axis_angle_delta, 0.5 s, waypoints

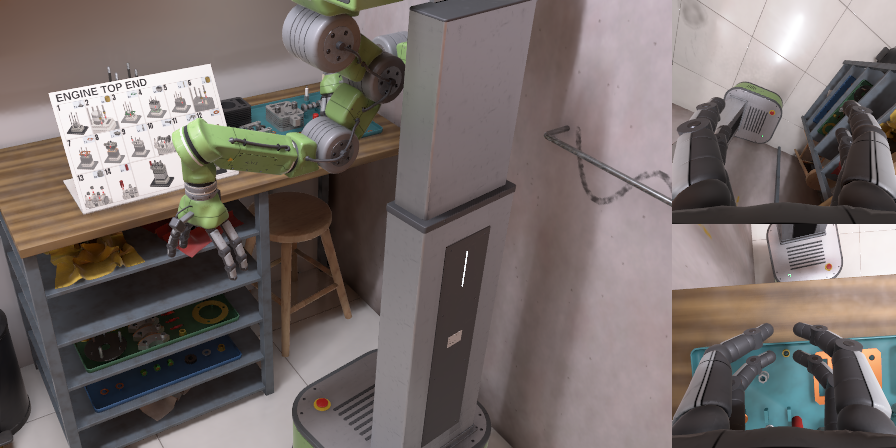R 509 -230 861, -41 7 -91, 17 98 0, 21, tips 18 -19 147, 18 18 146, -18 18 146, -18 -18 146. L 96 469 924, 0 0 -100, 93 37 0, 126, tips 18 74 147, 18 -74 147, -18 -74 147, -18 74 147. Base. Camera -980 1047 1782, 64 -54 -54, -63 -77 2

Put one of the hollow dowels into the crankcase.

right position: 0.3 0.3 -3.6; rotation: -0.24 -0.97 -0.01 0.4; gripper: 2.1; index: 0.0 0.0 0.0; middle: 0.0 0.0 0.0; ring: 0.0 0.0 0.0
left position: 0.0 0.0 0.0
